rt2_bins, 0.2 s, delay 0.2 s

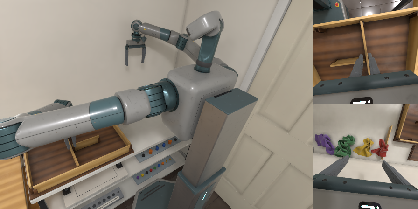R 718 -80 371, 0 0 -100, 1 100 0, 128. L 401 493 84, 0 0 -100, 0 100 0, 20. Base. Camera -352 576 855, 63 -55 -56, -59 -80 12

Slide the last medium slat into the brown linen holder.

0 126 135 117 131 131 105 20 141 101 128 128 128 128 215 128 128 128
